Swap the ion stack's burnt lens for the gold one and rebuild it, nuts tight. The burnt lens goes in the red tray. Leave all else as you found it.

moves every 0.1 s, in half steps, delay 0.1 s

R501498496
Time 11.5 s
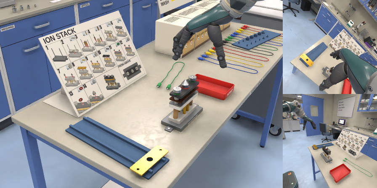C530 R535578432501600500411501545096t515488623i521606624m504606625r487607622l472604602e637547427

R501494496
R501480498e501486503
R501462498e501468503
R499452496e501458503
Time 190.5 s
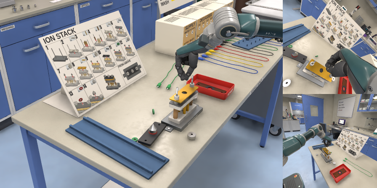C530 R537617486500600500419500559000t515545623i523552625m507550625r490540563l479540558e639578471

Rm498490495r500500497
R499496496t501520491i498490496l500500498
R487488483t500507496i500499499m499499498r500500499l500501500
R473478468500498500500t500483501i501516501m501519501r500500502l500500502
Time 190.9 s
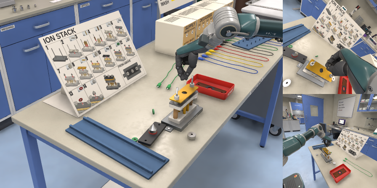C530 R536616485500600500419500559000t515547623i524553625m505550625r490540561l479540555e638577471

R457480454500496500500t500467502i502523501m501531501r500500504l500499503
R447486444500492500500t499467502i500526500r500500504l500499503
R443494438500488500500m500515499
R443500438500488500500t500492499l500500501
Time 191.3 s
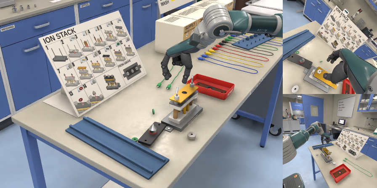C530 R525613475500600500416500554052t515514625i524580626m506580626r490540565l479539559e627572476

R443508438500488500500r500500501e438466515
R448516442500488500500
R458530454500490500500
R473552468500494500500
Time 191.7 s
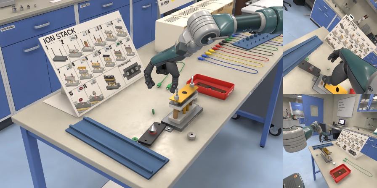C530 R514617464500600500412500547056t515511624i524582625m506582625r490540566l478539559e614566479

R484560484
R494562492
R499558496
R501548496
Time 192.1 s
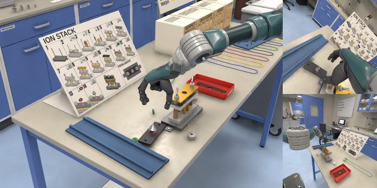C530 R512630462500600500411500546056t515511624i524582625m506582625r490540566l478539559e610569480

R501528498
hold
hold
hold
R494530494492500504500
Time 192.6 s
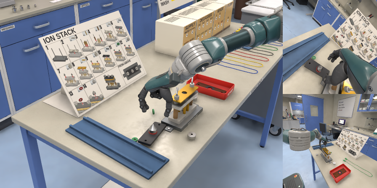C530 R512634462500600500411500546056t515511624i524582625m506582625r490540566l478539559e610570480

R486560491487498506500
R489580494e482514502
R495576496
R499558496
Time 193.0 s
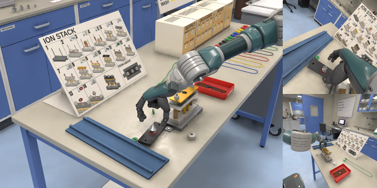C530 R510647461498600494411501545056t515511624i524582625m506582625r490540566l478539559e606573481

R503536497
R503516497
hold
hold
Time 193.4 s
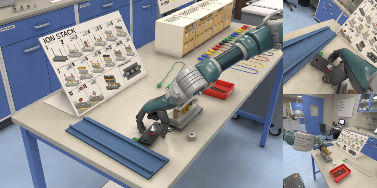C530 R510654461497600495411500545056t515511624i524582625m506582625r490540566l478539559e605574481

hold
Rt500506500i500495500m500495500
R501500498
Rt500505500i500495500m500495500
Rt500504500i500495500m500495500
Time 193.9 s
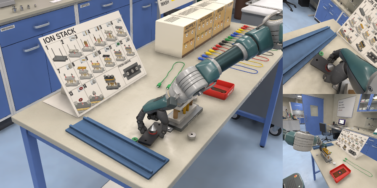C530 R510654461497600495411500545046t515517624i524578625m506577625r490540566l478539559e605575481

Rt500504500i500495500m500496500
Ri500495500m500496500
Ri499498500m500499500
Rt501512498i499494499m500495499r500501498l501500498
Rt501521495i499490498m500491497r500500497
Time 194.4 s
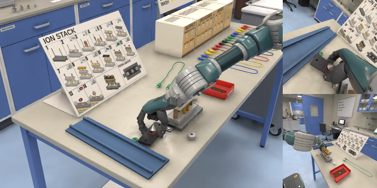C530 R510654461497600495411500545041t515519624i524574626m506574625r490540566l479539559e605575481

Rt502522495i499489498m500490497r500500497l501500497
R501496498t502523494i499487497m500488496r500500497
R501492498m500488497r500500497l501500497
R499486497503500499500r500500497
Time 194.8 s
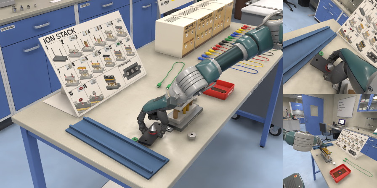C530 R510654461498600495411500545039t515520624i524573625m507574625r490540562l479539555e605574481

R499482496510502497500r500500497l500500498
R499478496510500495500
R499474496r500501497l500501498
R501472498
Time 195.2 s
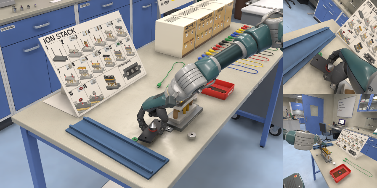C530 R509650461500600499411500545039t515520624i524573625m507573625r490540558l479539553e604573481

R503474497
R501480496r499501499l500501499
R501490496
hold
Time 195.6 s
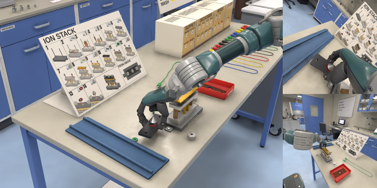C530 R510646461500600499411500545039t515520624i524573625m507573625r490541557l479541551e605572481

Rr500502499l500501499
hold
R501494498
R501490498
R501480498
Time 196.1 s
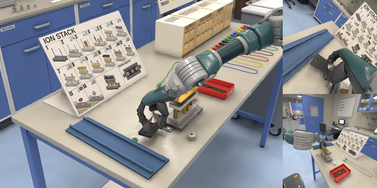C530 R510645461500600499411500545039t515520624i524573625m507573625r490543556l478542551e605572481

R501466496
R501442496
R501420496
R501406496e514474496
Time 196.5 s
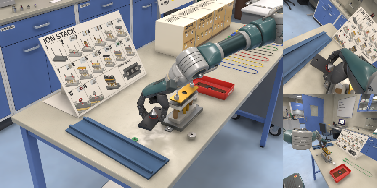C530 R510634461500600499411500545039t515520624i524573625m507573625r490543556l478542551e608570480

R501400496e514472496
R506408502e516476495
R512428508503502499500
R523450518502504501500
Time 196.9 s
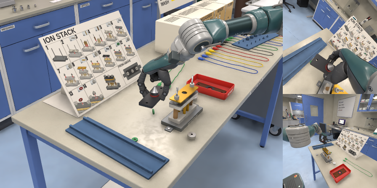C530 R511616462500600500411500546039t515520624i524573625m507573625r490543556l478542551e611564479

R538472532500506500500
R555486548500510500500
R571496564500512500500
R577498571500512500500
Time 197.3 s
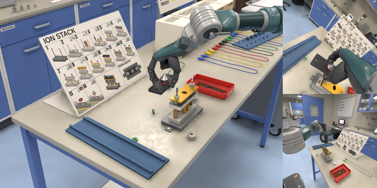C530 R521612472500600500414500551039t515520624i524573625m507573625r490543556l478542551e624570477

R574498569500512500500
R561502557501510498500
R545506541501508498500
R528512522
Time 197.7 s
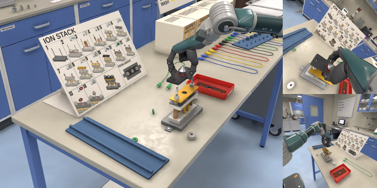C530 R535613485500600499418500558039t515520624i524573625m507573625r490543556l478542551e637577472

R513522511
R506522502500502500500
hold
hold
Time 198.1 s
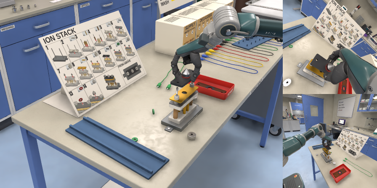C530 R537617486500600499419500559039t515520624i524573625m507573625r490543556l478542551e639578471

hold
hold
R499504496
R499510496502498501500
R499512496
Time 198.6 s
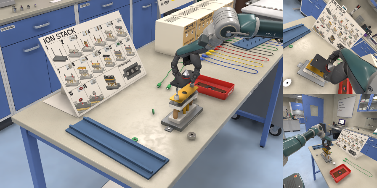C530 R537618486500600500419500558039t515520624i524573625m507573625r490543556l478542551e639578471

R501508496
R501504496
hold
hold
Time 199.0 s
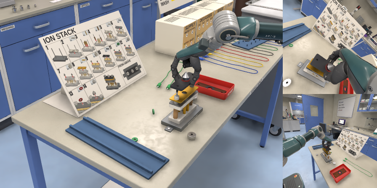C530 R537620486500600500419500558039t515520624i524573625m507573625r490543556l478542551e640578471

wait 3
R499498496
hold
hold
R499506496t503523495i499488498m499488496
R501514496
R501522496
R499524496
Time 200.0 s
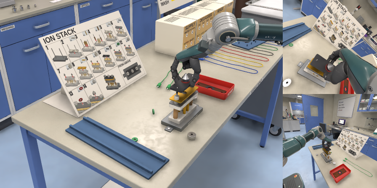C530 R537622486500600500419500558039t516520624i524573626m506573625r490543556l478542551e640578471

R499522496
R499518496
hold
R499502496
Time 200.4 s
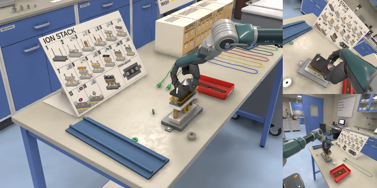C530 R537627486500600500419500558039t516519624i524573626m506573625r490543556l478542551e640578471

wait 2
R501502496t501518496i499492498m499492497
Rt500506499i500497499m500497499
Rt500499500i500501500m500501500
Rt500499500i500501500
Rt501498500i500502500m500502500
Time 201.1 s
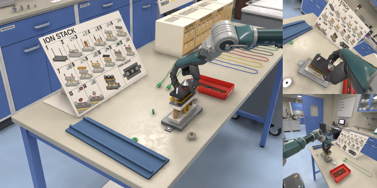C530 R537627486500600500418500558042t515518624i524575625m506574625r490543556l478542551e640578471

Rt501498500i500502500m500502500
R501498496t500495500i500505500m500505500r500499501l500499501
Rt500497500i500504500m500504500r500499502l501497503
Rt499499500m500502500r500498506l500499504
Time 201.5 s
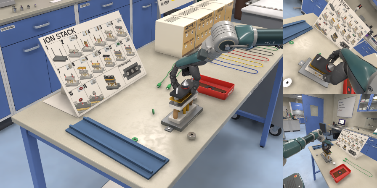C530 R537627486500600500418500558051t516514624i524579625m506579625r490542557l478540552e640578471

Rr500499504l500499503
Rl500500505
Rr500498503
R501494498i499500500r500498503l501500504
